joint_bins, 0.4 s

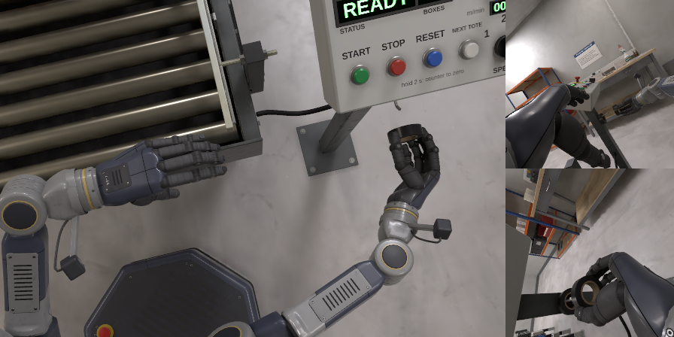R joints -31 29 65 66 47 -37 32, 678 -193 242, 71 70 0, 61 -62 -50, 54, tips 15 12 125, 21 80 126, 4 82 125, -12 76 122, -28 78 109. L joints 49 -15 -32 132 61 -73 -50, 396 74 395, 47 -53 -71, -57 43 -70, 96, tips 15 12 123, 21 -105 124, 4 -106 125, -13 -107 121, -28 -105 102. Torso joints 499. Camera 369 -58 1107, 12 9 -99, 52 -85 -1

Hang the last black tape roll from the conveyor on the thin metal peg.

128 145 122 113 109 141 136 105 128 128 128 128 128 128 128 128 128 128 128 128 128 128 128 128 128 128 128 128 128 128 254 128 128 128 128 128 128 128 128 128 128 128 128 128 128 128 128
